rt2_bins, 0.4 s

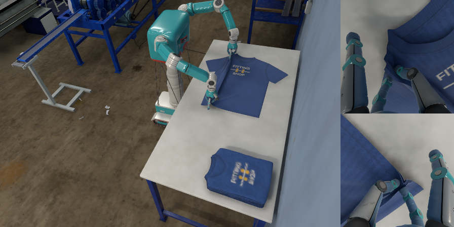R 515 -484 44, 0 0 -100, -100 3 0, 3, tips 0 -3 123, 76 0 122, 0 13 122, -76 0 121. L 530 137 44, 0 0 -100, 100 -2 0, 1, tips 0 3 123, 84 0 118, 0 -12 123, -79 0 121. Base. Camera 862 -1801 1425, -32 60 -74, 92 37 -11

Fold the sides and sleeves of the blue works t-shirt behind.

0 129 127 145 128 128 128 255 128 128 128 128 128 128 128 128 128 128 128 128 129 128 145 128 128 128 255 128 128 128 128 128 128 128 128 128 129 128 129 128 128 128
